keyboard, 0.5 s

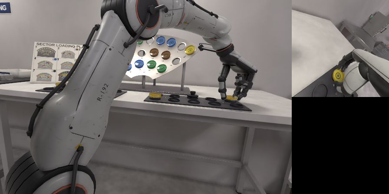R 384 122 699, 0 100 0, 97 0 23, 46, tips 21 31 176, 34 98 178, 9 99 177, -14 57 89, -30 56 80. Base. Camera 1007, 1 21 98, 100 -5 0

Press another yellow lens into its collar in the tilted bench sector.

> a5 r30 w3 i2 l1 x15 ring 0 1 -6 little -1 1 -5
